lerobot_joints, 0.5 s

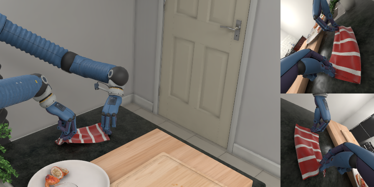R joints 99 59 -118 137 41 -75 99, 529 -239 970, -3 1 -100, 98 -17 -3, 0, tips 15 32 144, 24 46 142, 7 44 142, -9 35 60. L joints 56 16 -60 87 83 -73 -43, 690 -130 931, -1 -7 -100, 18 98 -7, 0, tips 15 -34 144, 24 -41 142, 7 -41 142, -9 -35 58. Torso joints 470. Camera 818 -1485 1777, 0 90 -44, 100 2 3
{"right_j1.pos": 99.0, "right_j2.pos": 58.7, "right_j3.pos": -118.1, "right_j4.pos": 136.7, "right_j5.pos": 41.3, "right_j6.pos": -75.1, "right_j7.pos": 99.1, "right_grip.pos": 0, "right_thumb_x.pos": 14.8, "right_thumb_y.pos": 31.6, "right_thumb_z.pos": 144.0, "right_index_x.pos": 23.8, "right_index_y.pos": 45.9, "right_index_z.pos": 142.3, "right_middle_x.pos": 6.9, "right_middle_y.pos": 44.4, "right_middle_z.pos": 142.5, "right_ring_x.pos": -8.9, "right_ring_y.pos": 34.7, "right_ring_z.pos": 59.7, "left_j1.pos": 56.1, "left_j2.pos": 16.3, "left_j3.pos": -60.3, "left_j4.pos": 87.1, "left_j5.pos": 82.8, "left_j6.pos": -73.3, "left_j7.pos": -43.5, "left_grip.pos": 0, "left_thumb_x.pos": 15.0, "left_thumb_y.pos": -33.9, "left_thumb_z.pos": 143.7, "left_index_x.pos": 23.5, "left_index_y.pos": -41.5, "left_index_z.pos": 142.5, "left_middle_x.pos": 7.0, "left_middle_y.pos": -40.9, "left_middle_z.pos": 142.2, "left_ring_x.pos": -8.7, "left_ring_y.pos": -35.3, "left_ring_z.pos": 58.0, "t1.pos": 470.1}

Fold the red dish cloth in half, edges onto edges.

{"right_j1.pos": 98.5, "right_j2.pos": 62.0, "right_j3.pos": -118.7, "right_j4.pos": 138.1, "right_j5.pos": 39.8, "right_j6.pos": -74.5, "right_j7.pos": 97.7, "right_grip.pos": 0, "right_thumb_x.pos": 15.6, "right_thumb_y.pos": 38.9, "right_thumb_z.pos": 143.8, "right_index_x.pos": 22.8, "right_index_y.pos": 42.9, "right_index_z.pos": 141.3, "right_middle_x.pos": 5.9, "right_middle_y.pos": 41.4, "right_middle_z.pos": 140.5, "right_ring_x.pos": -8.9, "right_ring_y.pos": 33.7, "right_ring_z.pos": 61.5, "left_j1.pos": 55.8, "left_j2.pos": 16.3, "left_j3.pos": -60.3, "left_j4.pos": 86.9, "left_j5.pos": 82.8, "left_j6.pos": -73.2, "left_j7.pos": -43.7, "left_grip.pos": 0, "left_thumb_x.pos": 16.1, "left_thumb_y.pos": -46.0, "left_thumb_z.pos": 142.8, "left_index_x.pos": 21.0, "left_index_y.pos": -34.9, "left_index_z.pos": 139.2, "left_middle_x.pos": 5.9, "left_middle_y.pos": -34.4, "left_middle_z.pos": 138.7, "left_ring_x.pos": -8.7, "left_ring_y.pos": -35.3, "left_ring_z.pos": 58.0, "t1.pos": 470.0}
